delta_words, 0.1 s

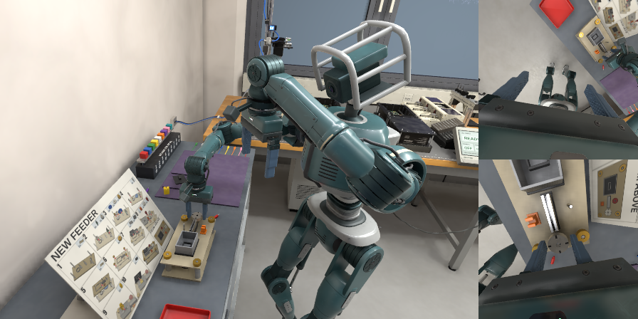R -117 724 877, 0 100 -1, -99 0 14, 47. L 61 348 633, 0 100 0, -42 0 91, 110. Base. Camera 824, 3 48 88, 100 -5 0

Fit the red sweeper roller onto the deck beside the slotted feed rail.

R up 3 open 5 L right 0 B500500500
